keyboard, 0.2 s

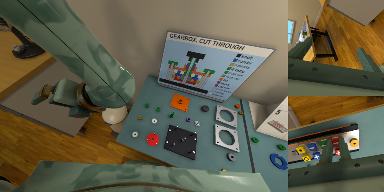R 664 502 -149, -1 100 2, -93 -1 36, 17. L -232 264 144, -85 53 7, 53 83 17, 110. Base. Camera 1311, 0 83 56, 100 0 0

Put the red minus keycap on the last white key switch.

R> r3 x17
